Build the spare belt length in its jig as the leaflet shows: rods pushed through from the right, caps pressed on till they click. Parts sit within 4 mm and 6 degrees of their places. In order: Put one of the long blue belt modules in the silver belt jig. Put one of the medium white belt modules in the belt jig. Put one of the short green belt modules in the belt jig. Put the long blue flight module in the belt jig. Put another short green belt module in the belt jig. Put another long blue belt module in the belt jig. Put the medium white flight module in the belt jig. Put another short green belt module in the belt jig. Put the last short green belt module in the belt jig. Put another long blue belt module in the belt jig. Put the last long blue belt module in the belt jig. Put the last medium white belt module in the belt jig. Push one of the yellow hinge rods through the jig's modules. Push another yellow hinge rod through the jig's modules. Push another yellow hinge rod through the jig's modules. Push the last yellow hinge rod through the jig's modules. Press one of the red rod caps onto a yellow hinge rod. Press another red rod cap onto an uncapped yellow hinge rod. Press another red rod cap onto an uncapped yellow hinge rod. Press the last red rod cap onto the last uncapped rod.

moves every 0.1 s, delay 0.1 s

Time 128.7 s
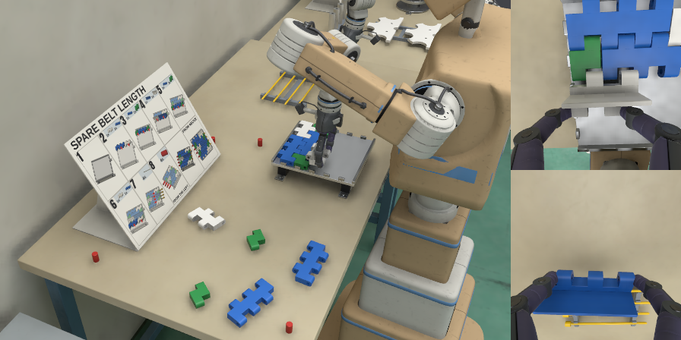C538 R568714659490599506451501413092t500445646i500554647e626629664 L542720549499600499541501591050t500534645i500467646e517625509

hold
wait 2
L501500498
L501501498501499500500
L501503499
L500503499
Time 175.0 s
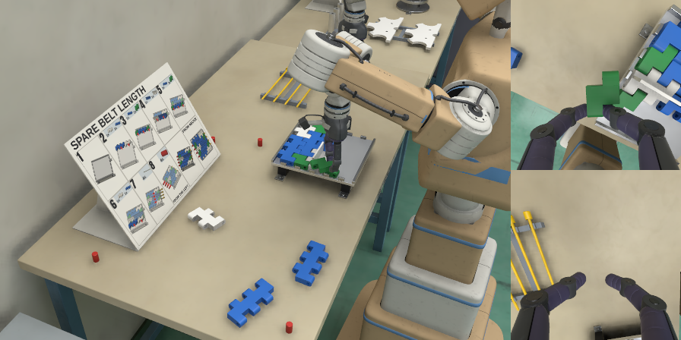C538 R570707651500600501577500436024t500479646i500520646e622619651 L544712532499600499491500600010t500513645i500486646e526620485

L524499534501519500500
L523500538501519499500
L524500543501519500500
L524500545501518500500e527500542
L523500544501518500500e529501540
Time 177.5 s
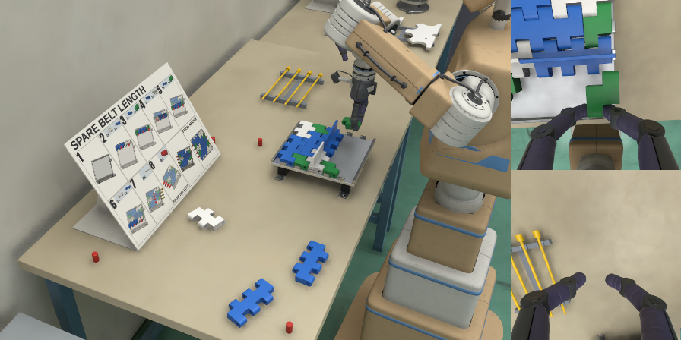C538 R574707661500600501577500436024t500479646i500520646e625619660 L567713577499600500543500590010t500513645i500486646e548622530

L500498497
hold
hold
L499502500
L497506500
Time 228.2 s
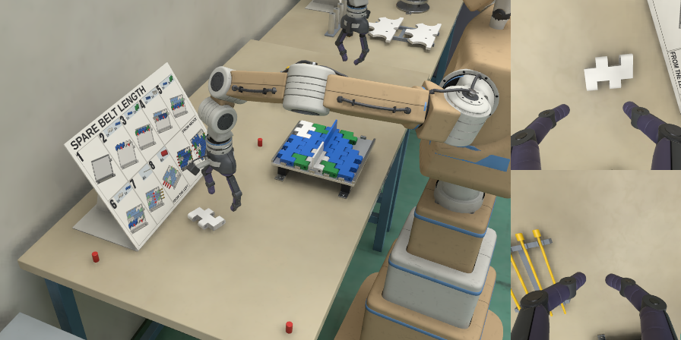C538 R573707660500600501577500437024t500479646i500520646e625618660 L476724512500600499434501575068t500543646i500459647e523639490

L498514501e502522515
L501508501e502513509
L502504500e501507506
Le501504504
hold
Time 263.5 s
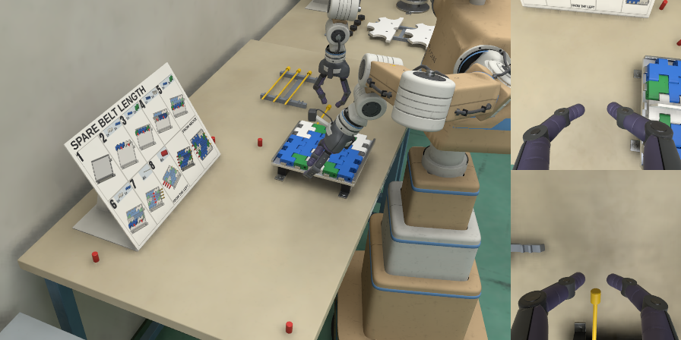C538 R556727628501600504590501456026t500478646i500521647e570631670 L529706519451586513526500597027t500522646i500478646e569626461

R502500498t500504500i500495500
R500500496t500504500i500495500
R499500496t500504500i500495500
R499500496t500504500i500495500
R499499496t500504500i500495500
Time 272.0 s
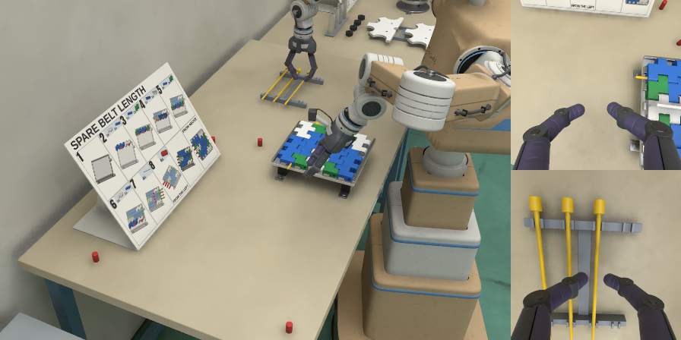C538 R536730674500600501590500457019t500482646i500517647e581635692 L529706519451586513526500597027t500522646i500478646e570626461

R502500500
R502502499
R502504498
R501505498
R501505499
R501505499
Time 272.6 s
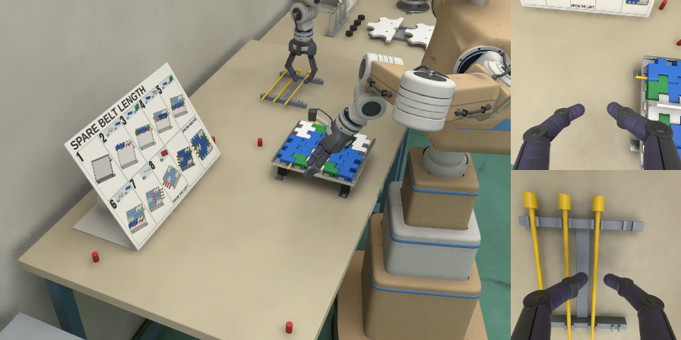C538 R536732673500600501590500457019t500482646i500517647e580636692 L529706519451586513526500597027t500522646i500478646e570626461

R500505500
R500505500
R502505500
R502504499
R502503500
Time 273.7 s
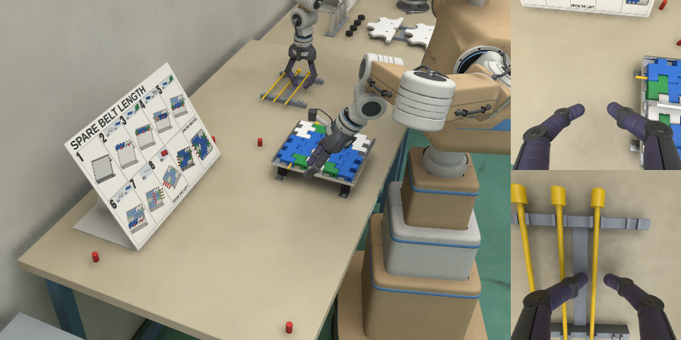C538 R536736673500600501590500457019t500482646i500517647e579639691 L529706519451586513526500597027t500522646i500478646e570626461

R501499507
hold
hold
R501498500501500501500
hold
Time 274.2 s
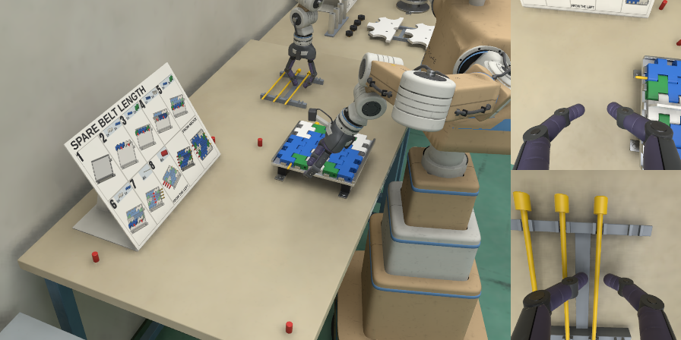C538 R536736675500600501590500457019t500482646i500517647e580639692 L529706519451586513526500597027t500522646i500478646e570626461

hold
hold
Rt500505500i500495500
hold
Rt500505500i500495500
Rt500505500i500495500
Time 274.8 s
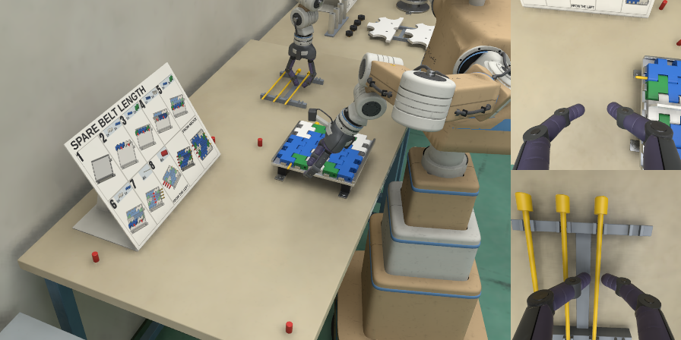C538 R536736675499600502590501457011t500486646i500514647e580639692 L529706519451586513526500597027t500522646i500478646e570626461

Rt500505500i500495500
Rt500505500i500495500
Rt500501500i500499500
Rt500506497i500491496
Rt500512494i500482491
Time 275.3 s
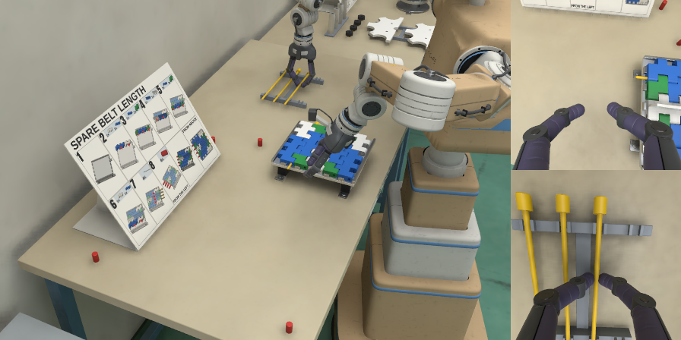C538 R536736675499600502590501457003t500490647i500510647e580639692 L529706519451586513526500597027t500522646i500478646e570626461

Rt500516492i500476487
Rt500515492
Rt500515492
hold
hold
R502489500
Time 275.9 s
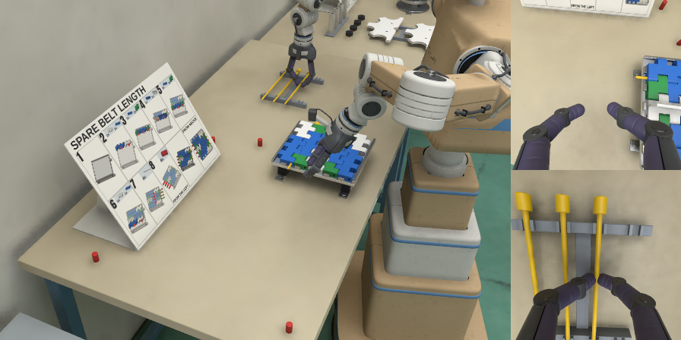C538 R536736675499600502590501457000t500492645i500509646e580639692 L529706519451586513526500597027t500522646i500478646e570626461

R503480498
R510474492
R517476485
R524484478
R528493473500501499500
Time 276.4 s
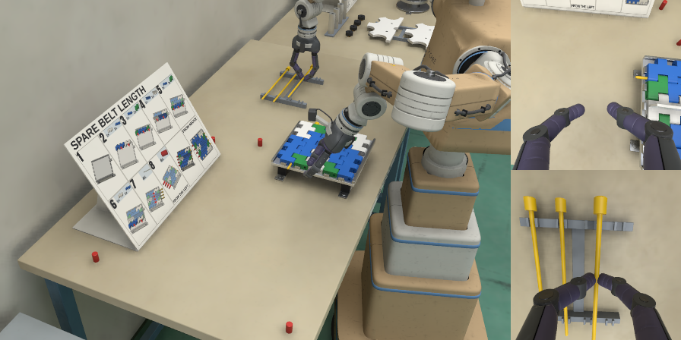C538 R539727671499600502590502457000t500492645i500509646e583634694 L529706519451586513526500597027t500522646i500478646e570626461

R529498470
R529499469
R530499469e495497493
R530499471e493496491
R531499473
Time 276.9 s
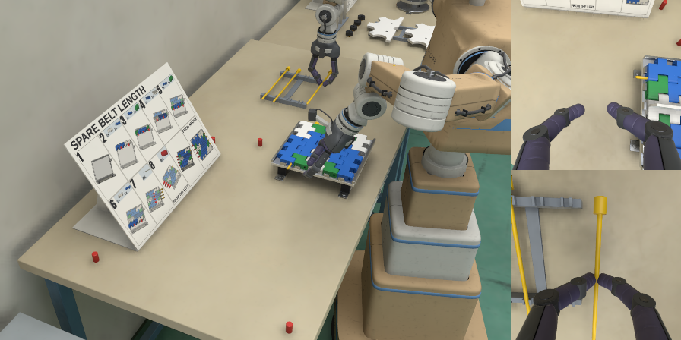C538 R553726656499600502590502457000t500492645i500509646e583632694 L529706519451586513526500597027t500522646i500478646e569626461

R531499473499500498500
R529499472
R526498470
R517499466
R507501465
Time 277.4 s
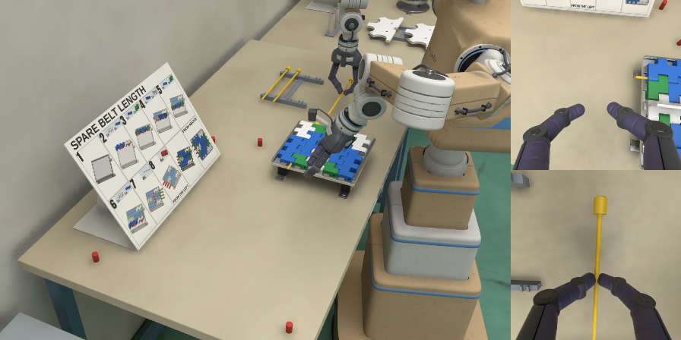C538 R568726642500600502590501456000t500492645i500509646e578631687 L529706519451586513526500597027t500522646i500478646e569626461

R499501471
R496500480
R496500489500500500500
R498500494
hold
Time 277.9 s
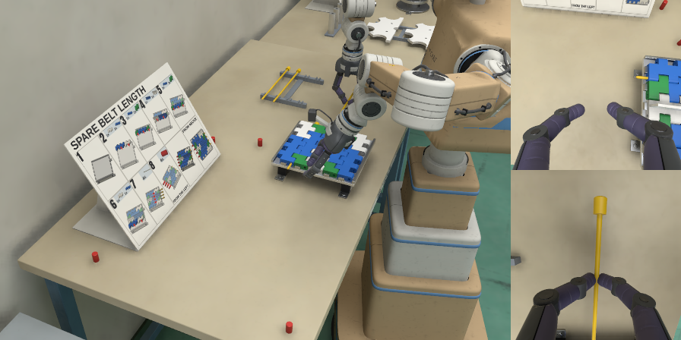C538 R568726629501600502590500456000t500492645i500509646e571632675 L529706519451586513526500597027t500522646i500478646e569626461

hold
hold
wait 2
R501499502
hold
hold
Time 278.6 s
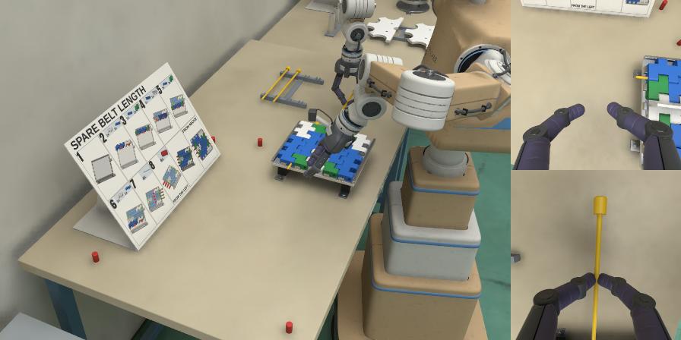C538 R568727628501600502590500456000t500492645i500509646e571632674 L529706519451586513526500597027t500522646i500478646e569626461

hold
R498499499
R496499497
R496499495
R497499495
R499499496
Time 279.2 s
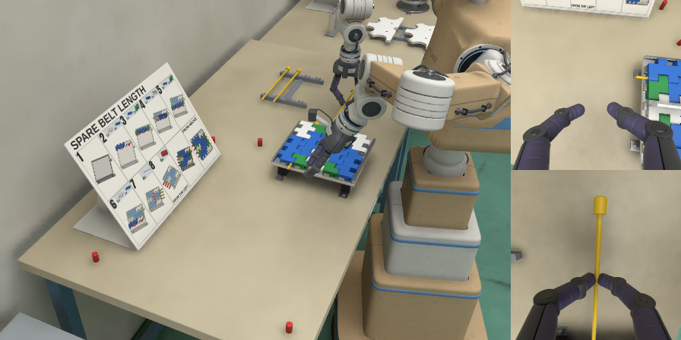C538 R566727627501600502590500456000t500492645i500509646e571632673 L529706519451586513526500597027t500522646i500478646e569626461

R500499497
R500498498
hold
hold
R501499501
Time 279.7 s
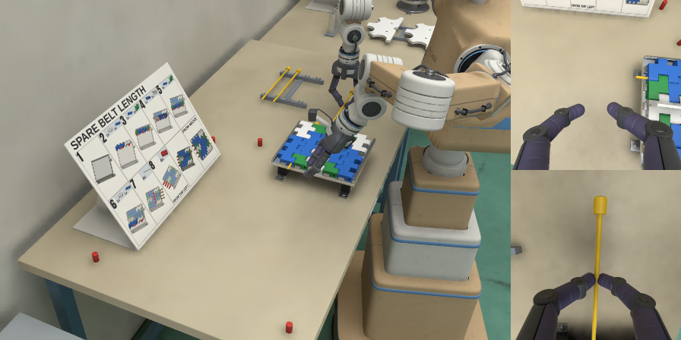C538 R565727625501600502590500456000t500492645i500509646e570632671 L529706519451586513526500597027t500522646i500478646e569626461

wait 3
R502499500
R502499498
R501499497
R500499497
R499499497t500514493i500476487e499498497
R499499496e499497496
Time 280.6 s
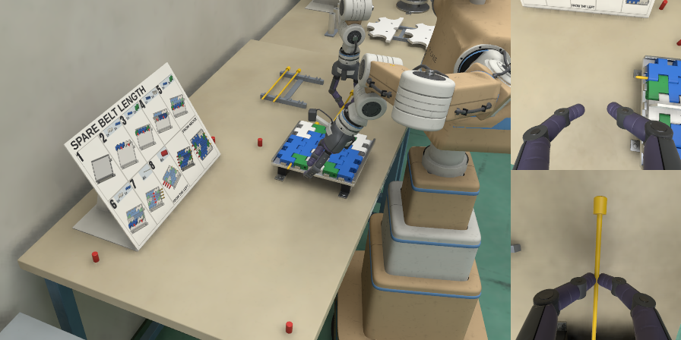C538 R565727624501600502590500456000t500492645i500509646e570633670 L529706519451586513526500597027t500522646i500478646e569626461

R499498496
R499498496
R499499496
R500499496499500500500
R500499495
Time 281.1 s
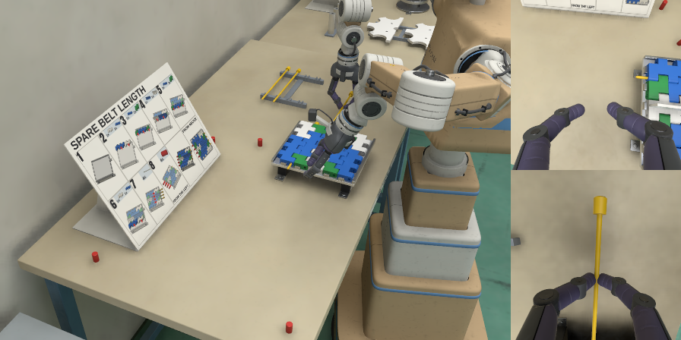C538 R564727622501600502590500456000t500492645i500509646e569632667 L529706519451586513526500597027t500522646i500478646e569626461

R499499495
R499499495
R499499495
R499499495
R499499495
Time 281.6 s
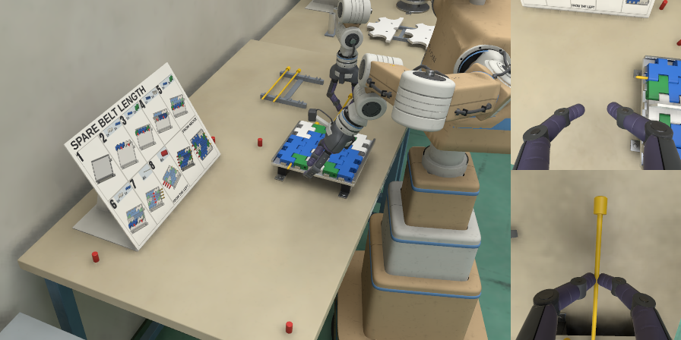C538 R563727619501600501590500456000t500492645i500509646e568632665 L529706519451586513526500597027t500522646i500478646e569626461

R499499495
R498499495
R498499496
R498499496
R499499496500500501500
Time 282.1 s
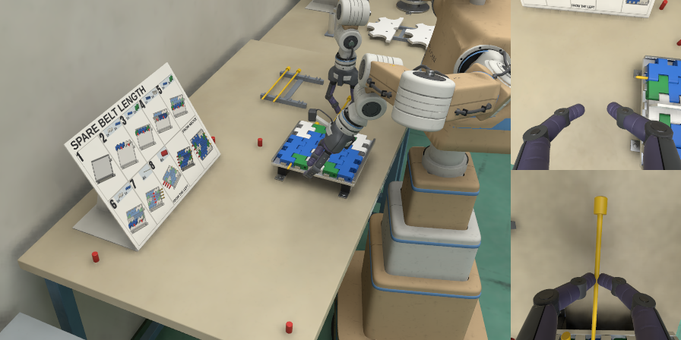C538 R561727616501600501590500456000t500492645i500509646e568633662 L529706519451586513526500597027t500522646i500478646e569626461

R499499495
R499499495
R498499495
R499498495
R499498495
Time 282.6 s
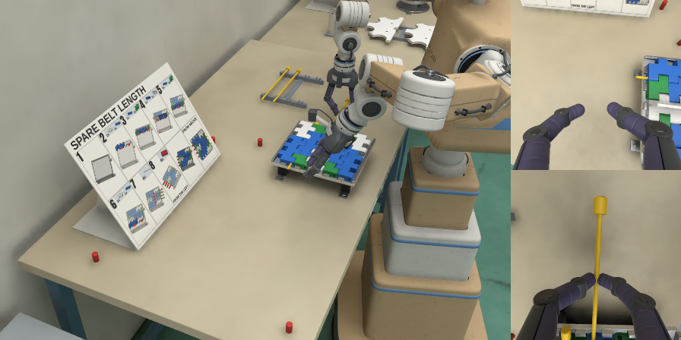C538 R560727613500600502590500456000t500492645i500509646e567633659 L529706519451586513526500597027t500522646i500478646e569626461

R498499496
R498499496
R499499496
R499498495
R499499495
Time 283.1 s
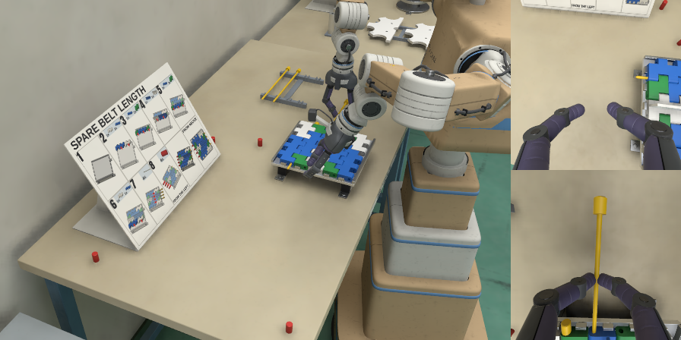C538 R559727610500600502590500456000t500492645i500509646e567633657 L529706519451586513526500597027t500522646i500478646e569626461

R499499495
R499499496
R499499495
R499499495
R499499495
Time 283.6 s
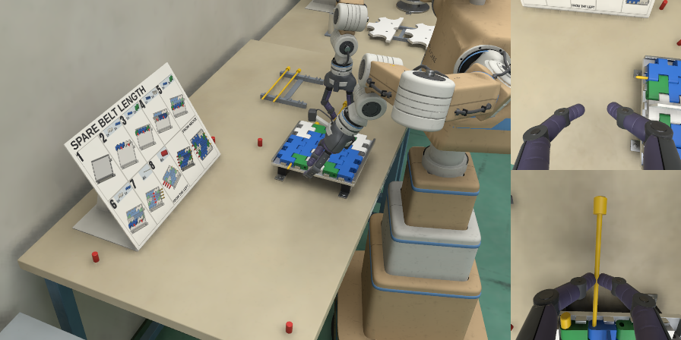C538 R557727607500600502590500456000t500492645i500509646e566633654 L529706519451586513526500597027t500522646i500478646e569626461

R499499496
R499499496
R498499496
R498499495
R498499495
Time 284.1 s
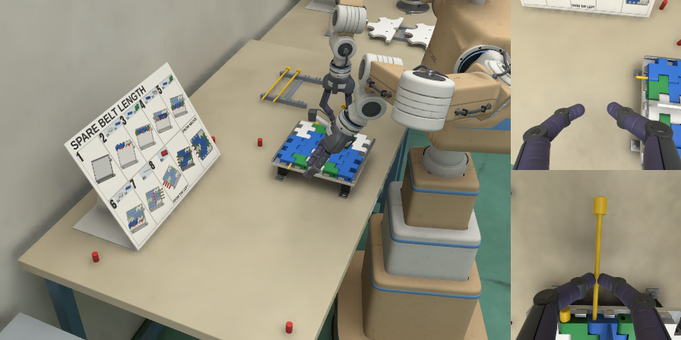C538 R556727605500600502590500456000t500492645i500509646e566634651 L529706519451586513526500597027t500522646i500478646e569626461

R498499495
R499499496
R499499496
R498499495
R498500495
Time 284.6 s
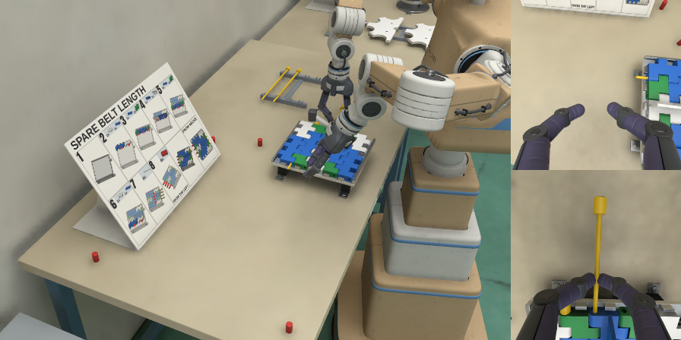C538 R555727602500600502590500456000t500492645i500509646e566634648 L529706519451586513526500597027t500522646i500478646e569626461

R499499496
R499499496
R499499495
R499499495
R499498496
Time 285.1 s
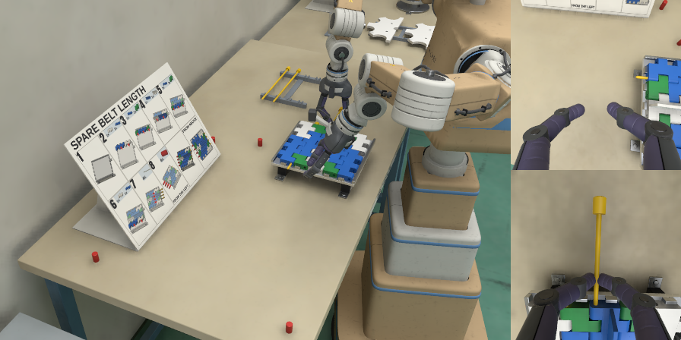C538 R553727599500600502590500456000t500492645i500509646e566634645 L529706519451586513526500597027t500522646i500478646e569626461

R499498498
hold
hold
hold
Rt500508497i500486494
Rt500501500i500499500
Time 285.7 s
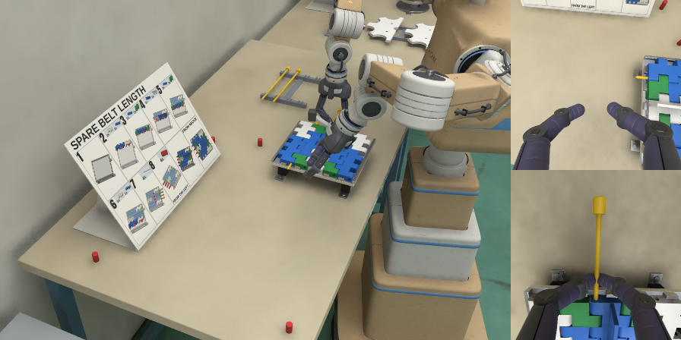C538 R552727598500600501590500456000t500492645i500509646e566634644 L529706519451586513526500597027t500522646i500478646e569626461

Rt500498500i500502500
Rt500496500i500504500
Rt500491499i500509499
Rt500487500i500512500
Rt500491500i500509500
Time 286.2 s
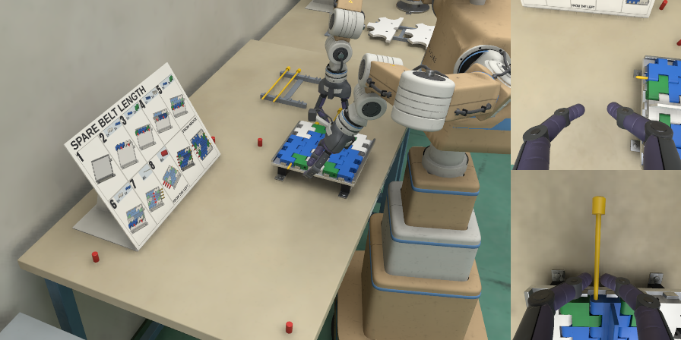C538 R552727598500600501590500456014t500485646i500515646e566634644 L529706519451586513526500597027t500522646i500478646e569626461

Ri500504500
Ri500501500
hold
R502499502
R505499506
R509499514
R513500526
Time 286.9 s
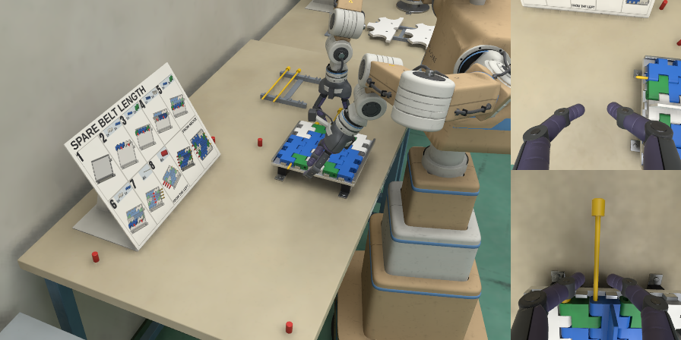C538 R553727598500600501590501456027t500478646i500521646e566634645 L529706519451586513526500597027t500522646i500478646e569626461

R518500537e502497534
R522499546e506495542
R522498544e508495541
R520499536
R514498526
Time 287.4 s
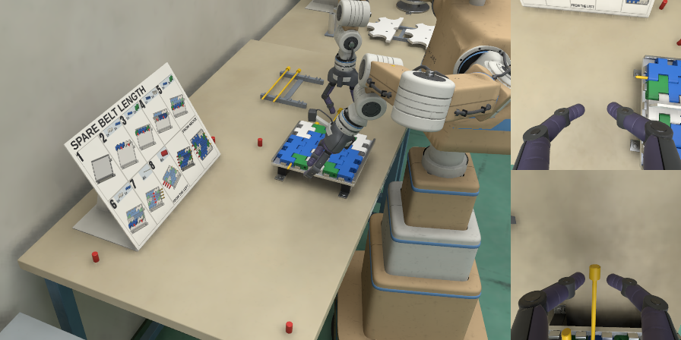C538 R562727617500600501590501456027t500478646i500521646e568632663 L529706519451586513526500597027t500522646i500478646e569626461

R508499516
R504499509
R503499504
hold
hold
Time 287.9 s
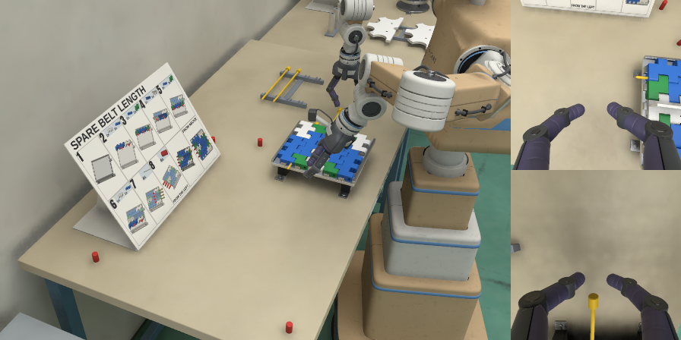C538 R565727624500600501590501456027t500478646i500521646e570632671 L529706519451586513526500597027t500522646i500478646e569626461

hold
R500499501t500504500i500496500
R498499501
R497499499t500504500i500496500
R498499497t500504500i500496500
R499499495t500504500i500496500
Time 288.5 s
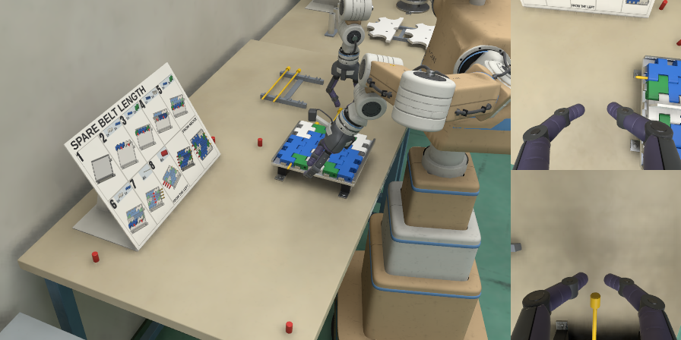C538 R564727624500600501590500456019t500482646i500518646e570632670 L529706519451586513526500597027t500522646i500478646e569626461

R499499495t500504500i500496500
R499499495t500504500i500495500
R498499495t500504500i500495500
R498499495t500504500i500495500
R499498495t500504500i500495500
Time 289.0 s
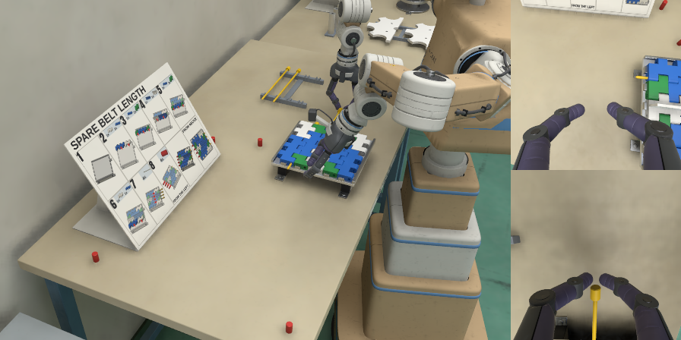C538 R563727621500600502590500456006t500489646i500511646e569632668 L529706519451586513526500597027t500522646i500478646e569626461

R499498495t500504500i500495500
R498498495t500504500i500495500
R498499496t500502499i500496498
R499499496t500509496i500486494
R499499495t500515492i500478488
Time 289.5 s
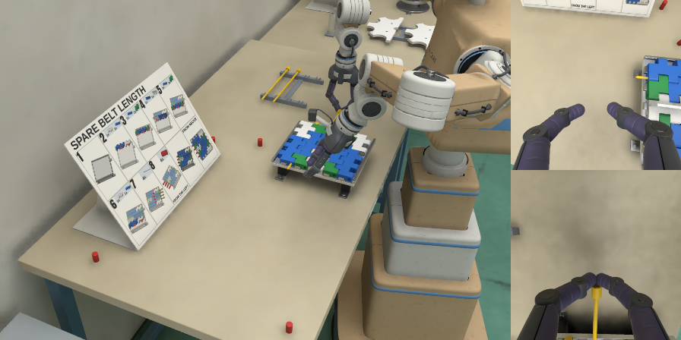C538 R562727618500600502590500456000t500493646i500506646e568632665 L529706519451586513526500597027t500522646i500478646e569626461

R499499495t500516492i500477487
R499499495
R500499496
R500498495
R499498495t500511495i500482491
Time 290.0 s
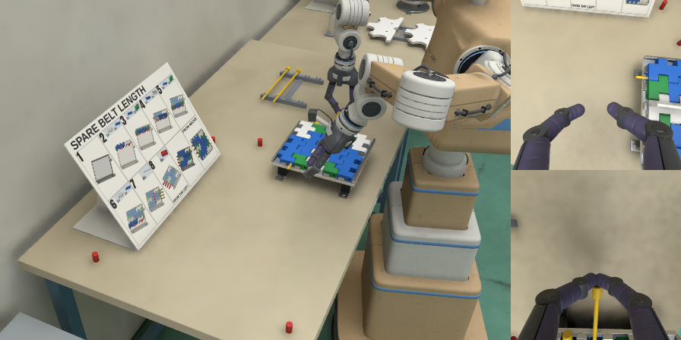C538 R561727615500600502590500456000t500494645i500505646e568633662 L529706519451586513526500597027t500522646i500478646e569626461

R498499495t500512494
R498499495t500514493i500480489
R499499495t500515492i500477487
R499499495
R499498496
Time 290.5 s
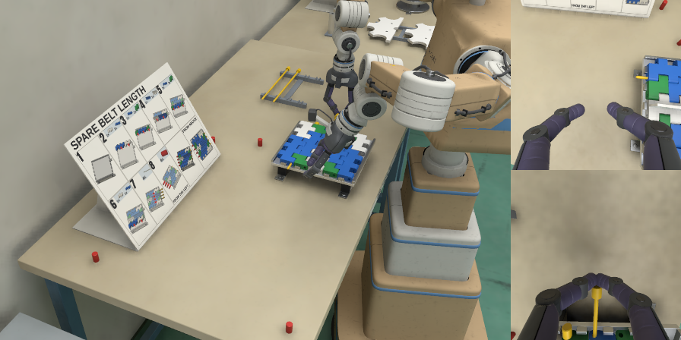C538 R559727612500600502590500456000t500494645i500505646e567633659 L529706519451586513526500597027t500522646i500478646e569626461

R499498496
R498498496
R498498495
R498498495
R498499496
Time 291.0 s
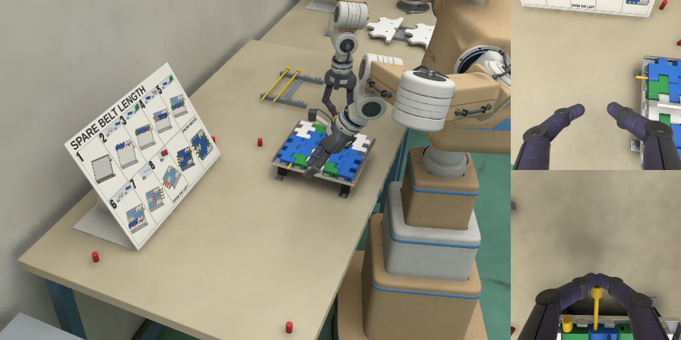C538 R558726610500600502590500456000t500494645i500505646e567633657 L529706519451586513526500597027t500522646i500478646e569626461

R498499496
R499499495
R499499495
R499499495
R499499495
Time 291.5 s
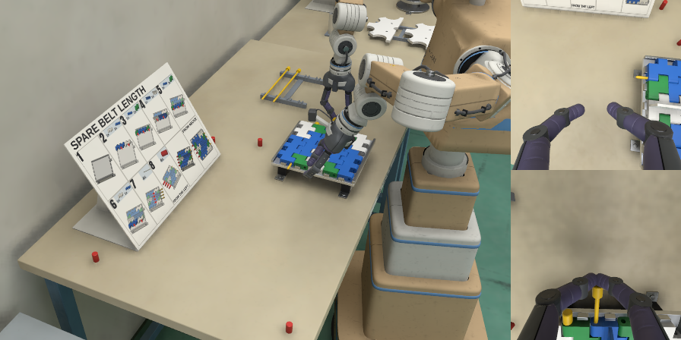C538 R556726607500600502590500456000t500494645i500505646e566633654 L529706519451586513526500597027t500522646i500478646e569626461

R499499495
R498499495
R498499495
R499499495
R499499496
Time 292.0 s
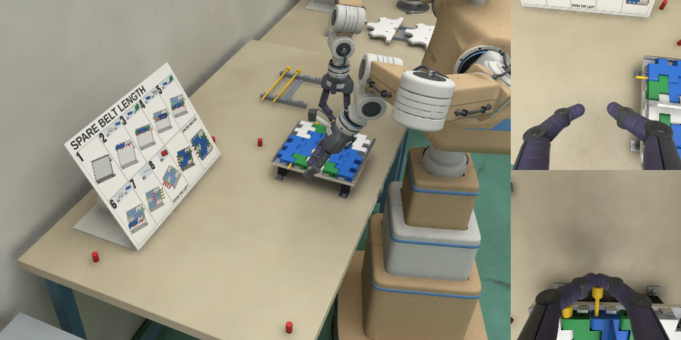C538 R555726604500600502590500456000t500494645i500505646e566634651 L529706519451586513526500597027t500522646i500478646e569626461

R499499496
R499499496
R499499495
R499498495
R499498495
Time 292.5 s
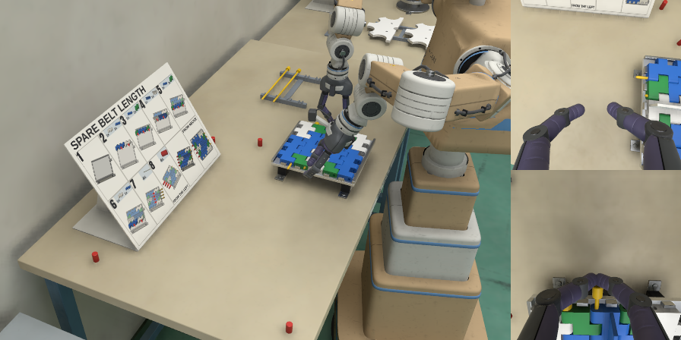C538 R554726601500600502590500456000t500494645i500505646e566634648 L529706519451586513526500597027t500522646i500478646e569626461

R499498496
R499499496
R499499496
R499499496
R499499497
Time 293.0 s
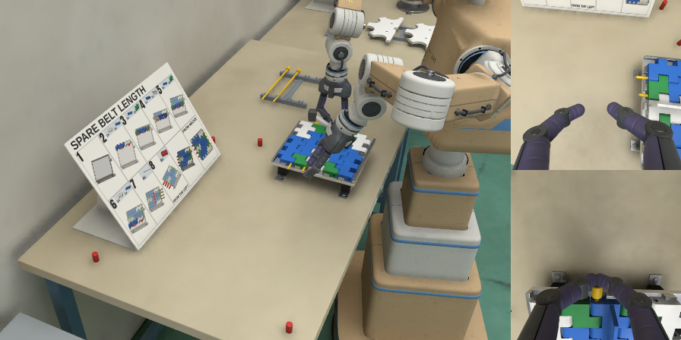C538 R553726598500600502590500457000t500494645i500505646e566634645 L529706519451586513526500597027t500522646i500478646e569626461

R500499498
R500499498
R500499498
R500499498
Rt500510495i500484492
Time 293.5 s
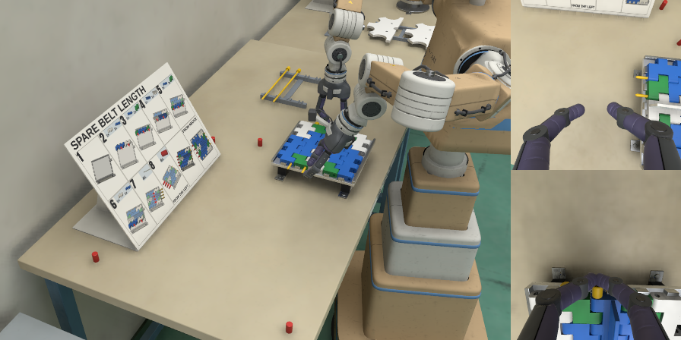C538 R552726597500600502590500456000t500494645i500505646e566634643 L529706519451586513526500597027t500522646i500478646e569626461

Rt500509496i500486493
Rt500510495i500484492
Rt500512494i500482490
Rt500514493i500479489
Rt500515492i500477487
R503497504t500513493i500480489
R507496512t500503497i500493495
R506495525t500492500i500507499e501493523
R501495538t500488501i500512501e502492533
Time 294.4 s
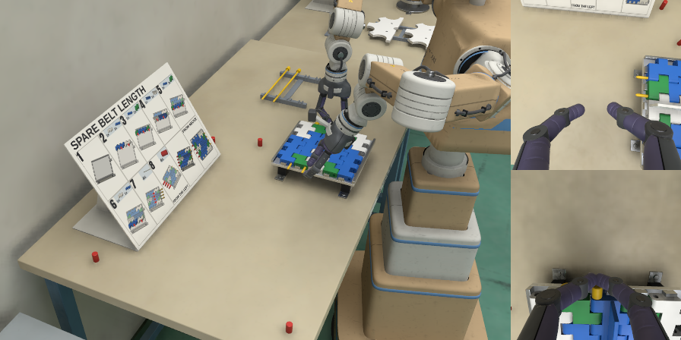C538 R553726598500600501590501456000t500494645i500505646e566634645 L529706519451586513526500597027t500522646i500478646e569626461

R494496545
R488498547
R484499545
R482498545
R483497545i500501500
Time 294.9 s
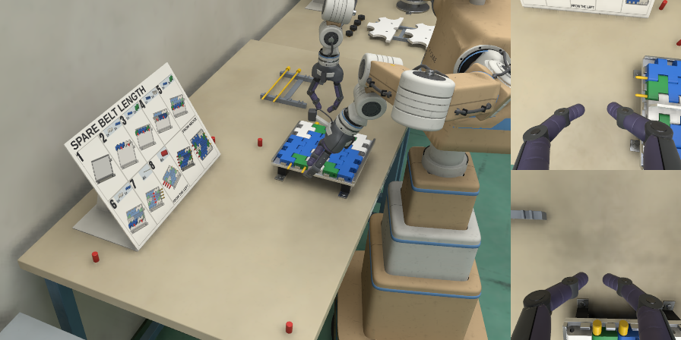C538 R548725620500600501590500457018t500482646i500516647e568631664 L529706519451586513526500597027t500522646i500478646e569626461

R484496547
R486496546
R486497546
R486498546e510497518
R487497547
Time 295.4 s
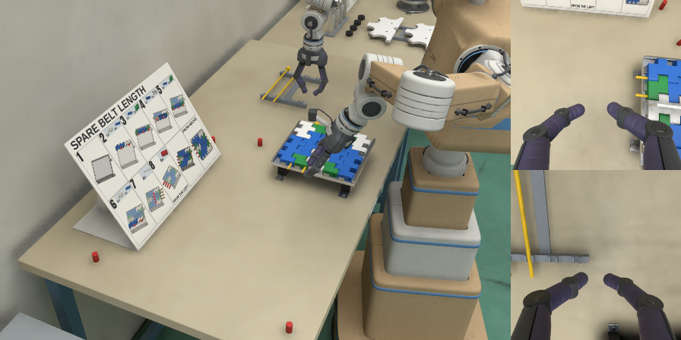C538 R540724643500600501590500457019t500482646i500517647e573631678 L529706519451586513526500597027t500522646i500478646e569626461

R486496547
R485496545
R485500544
R485505542e500513506
R487510536
